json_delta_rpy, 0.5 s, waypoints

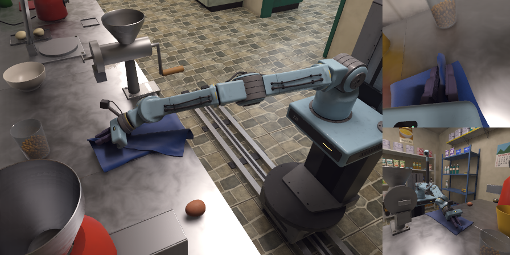R 954 -131 30, 90 -14 -41, -16 -99 0, 14. Base. Camera 972 630 711, -31 -67 -67, -91 41 0

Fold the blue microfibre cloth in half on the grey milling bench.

{"arm": {"position": {"x": -4.0, "y": -0.2, "z": 13.7}, "rotation": {"roll": 0.0, "pitch": -0.1, "yaw": 0.1}, "grip": 0.43}, "base": {"forward": 0.0, "left": 0.4, "turn_left": 0.0}}
